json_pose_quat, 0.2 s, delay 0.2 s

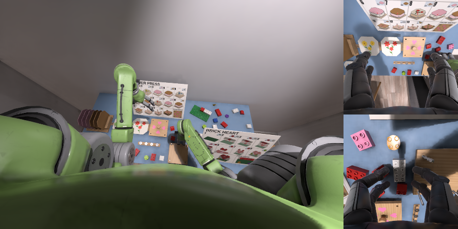R 295 -42 826, -1 0 -100, -100 -1 1, 50, tips 19 -32 146, 18 33 146, -18 33 146, -18 -34 146. L 401 225 1073, 0 0 -100, 0 -100 0, 126, tips 18 74 147, 18 -74 147, -18 -74 147, -18 74 147. Base. Camera 91 7 1672, 42 4 -91, 11 -99 0
{"right": {"position": [0.295, -0.042, 0.826], "rotation": [0.001, 0.711, -0.704, -0.004], "gripper": 0.050, "thumb": [0.019, -0.032, 0.146], "index": [0.018, 0.033, 0.146], "middle": [-0.018, 0.033, 0.146], "ring": [-0.018, -0.034, 0.146]}, "left": {"position": [0.401, 0.225, 1.073], "rotation": [0.000, -1.000, 0.000, 0.000], "gripper": 0.126, "thumb": [0.018, 0.074, 0.147], "index": [0.018, -0.074, 0.147], "middle": [-0.018, -0.074, 0.147], "ring": [-0.018, 0.074, 0.147]}, "base": [0.000, 0.000, 0.000]}

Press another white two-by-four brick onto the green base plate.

{"right": {"position": [0.296, -0.042, 0.803], "rotation": [0.000, 0.711, -0.704, -0.004], "gripper": 0.036, "thumb": [0.019, -0.027, 0.146], "index": [0.018, 0.026, 0.145], "middle": [-0.018, 0.026, 0.145], "ring": [-0.018, -0.027, 0.145]}}
